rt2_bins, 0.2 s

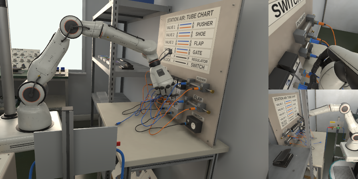R 750 -183 1033, 49 17 -86, -19 -94 -29, 0, tips 23 53 155, 27 78 158, 9 64 89, -14 62 78, -32 60 71. Base. Camera 74 -988 1311, 46 85 -24, 88 -46 8

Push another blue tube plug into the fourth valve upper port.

0 129 129 128 128 128 128 255 128 128 128 128 128 128 128 128 128 128 128 128 128 128 128 128 128 128
